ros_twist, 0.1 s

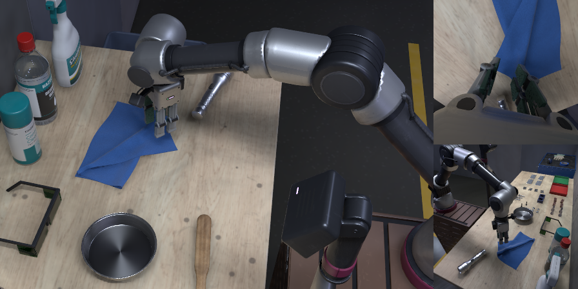R 463 568 77, 1 3 -100, 78 63 2, 34. Camera -487 391 1214, 62 3 -78, 12 -99 6

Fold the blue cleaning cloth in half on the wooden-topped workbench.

twist: {linear: {x: 0.041, y: -0.044, z: -0.008}, angular: {x: 0.00, y: -0.01, z: -0.20}}
gripper: {position: 0.034}
